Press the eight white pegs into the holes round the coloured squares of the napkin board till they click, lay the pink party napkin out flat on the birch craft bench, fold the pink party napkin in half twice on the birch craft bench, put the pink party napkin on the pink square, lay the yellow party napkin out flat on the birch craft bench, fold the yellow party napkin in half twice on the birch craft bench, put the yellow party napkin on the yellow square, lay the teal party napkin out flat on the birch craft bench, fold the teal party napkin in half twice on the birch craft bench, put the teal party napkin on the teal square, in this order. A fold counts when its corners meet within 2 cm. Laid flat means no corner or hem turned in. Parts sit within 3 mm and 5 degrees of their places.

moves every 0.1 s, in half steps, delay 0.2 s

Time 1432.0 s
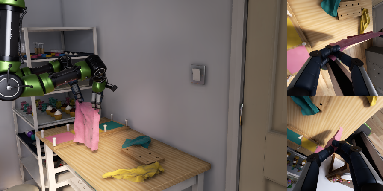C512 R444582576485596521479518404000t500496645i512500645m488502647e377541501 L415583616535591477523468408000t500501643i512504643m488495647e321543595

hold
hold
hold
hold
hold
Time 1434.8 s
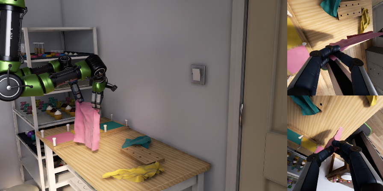C512 R444582576485596521479518404000t500496645i512500645m488502647e377541501 L415583616535591477523468408000t500501643i512504643m488495647e321543595

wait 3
R496498497 L496498497
R489498492499498504500 L489498492500502498500
R480500486498498508500 L480496486498504498500
R470500478498496512500 L468498477499506496500
R461500472497494516500 L459498471499508496500
R458500467497494518500 L454500466499510494500
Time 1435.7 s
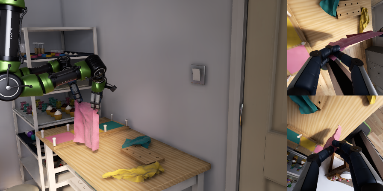C512 R443582575482596521479517404000t500496645i512500645m488502647e376541501 L413582615536590476521467408000t500501643i512504643m488495647e320543595

R458498467496494520500 L452500466497510493500
R458498467496494520500 L452500466497510493500
R458500467496494520500 L454500466497510495500
R458504465496494520500 L453502468497510495500
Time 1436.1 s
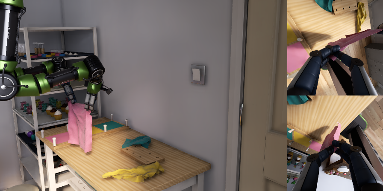C512 R436582570472594518481513403000t500496645i512500645m488502647e374540500 L406582609538589473515466407000t500501643i512504643m488495647e314542590

R458506465497494518500 L453504468497510495500
R458510465497494514500 L455508469
R456514467498496510500 L456512467498504498500
R455518469 L455518469500502498500
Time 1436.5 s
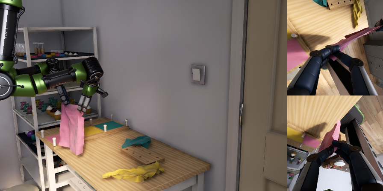C512 R429582564461591515483509402000t500496645i512500645m488502647e371540500 L398583604539587470509464407000t500501643i512504643m488495647e308540585

R457522469 L457522469
R459528471 L459526471
R463532472 L461530472
R470540478500500498500 L468538477500498502500
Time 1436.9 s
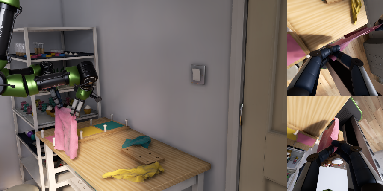C512 R421586558458590514484508402000t500496645i512500645m488502647e364538498 L391586598539587469507463407000t500501643i512504643m488495647e301537580

R477548483501502494500 L477546483
R486552489502504490500 L488550489502496502500
R493554495500504488500 L495554495501494504500
R496554497500504488500 L498554498503494505500
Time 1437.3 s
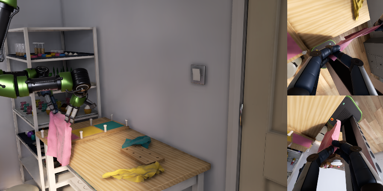C512 R416593555460591514484508402000t500496645i512500645m488502647e358535496 L386593595539587469508463407000t500501643i512504643m488495647e297535576

R498552500503504486500 L500556500503494505500
R498552500503504486500 L500556500503494505500
R498552498503504486500 L500556502501494504500
R498554498502504488500 L500556502501494504500
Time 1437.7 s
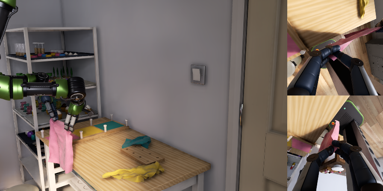C512 R416602555467593516482511402000t500496645i512500645m488502647e355533494 L386602594538588472512465407000t500501643i512504643m488495647e296535577

R498554498502504488500 L500556500502494502500
R500556500503504486500 L500556500501494504500
R500556500503504486500 L500556500503494505500
R498556500503504486500 L500556500503494505500
